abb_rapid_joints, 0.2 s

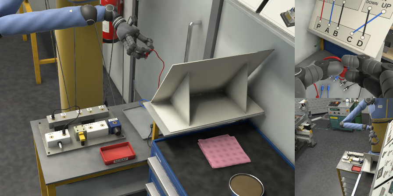R joints 36 52 -54 130 -9 -62 157, 789 -163 323, 89 18 -41, 23 -97 8, 0, tips 0 -13 160, 15 5 159, -15 12 162. Torso joints 909. Base. Camera 1937 -1088 1116, -63 52 -57, 60 80 6
MoveAbsJ [35.9,52.0,-53.6,129.8,-9.4,-62.4,157.2], vmax, fine, tool0;
g_MoveTo 0.0;
Set_thumb [0.0,-12.6,159.7];
Set_index [15.2,4.5,159.5];
Set_middle [-15.2,11.8,161.6];
Set_torso [908.5];
Set_base [0.0,0.0,0.0];

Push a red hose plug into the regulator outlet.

g_MoveTo 0.4;
Set_thumb [0.0,-3.3,153.5];
Set_index [15.2,1.0,156.9];
Set_middle [-15.2,0.0,156.2];
